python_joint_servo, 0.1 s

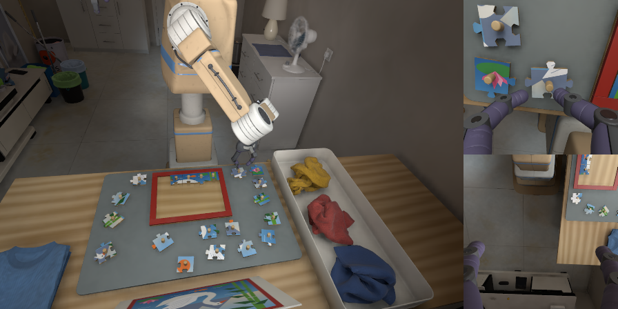R joints 164 -20 -132 71 7 84 147, 278 54 616, 0 0 -100, 0 100 0, 126, tips 0 -74 146, 0 74 147. L joints -41 43 -100 105 72 -40 -132, -203 272 75, 0 0 -100, 98 18 0, 28, tips 0 23 146, 0 -22 146. Torso joints 669. Base. Camera 59 970 805, -21 -71 -68, -98 19 10
right.servo_j([2.861, -0.343, -2.311, 1.244, 0.118, 1.457, 2.571])
right.gripper.move(0.126)
right.move_thumb(0.000, -0.074, 0.146)
right.move_index(0.000, 0.074, 0.147)
left.servo_j([-0.711, 0.744, -1.748, 1.828, 1.260, -0.696, -2.305])
left.gripper.move(0.028)
left.move_thumb(0.000, 0.023, 0.146)
left.move_index(0.000, -0.022, 0.146)
torso.move(0.669)
base.move(0.000, 0.000, 0.000)

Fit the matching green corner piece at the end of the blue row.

left.servo_j([-0.734, 0.712, -1.784, 1.746, 1.278, -0.661, -2.427])
left.gripper.move(0.029)
left.move_index(0.000, -0.023, 0.146)
